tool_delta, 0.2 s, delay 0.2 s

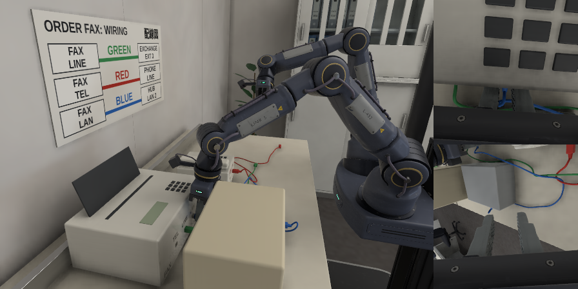R 153 245 947, -17 71 -69, 18 71 68, 28. L -36 444 656, -13 99 4, 25 -1 97, 13. Base. Camera 492, 1 34 94, 100 -2 0

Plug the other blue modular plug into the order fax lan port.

R500500500500500500500 L507499501500501500487 B500500500
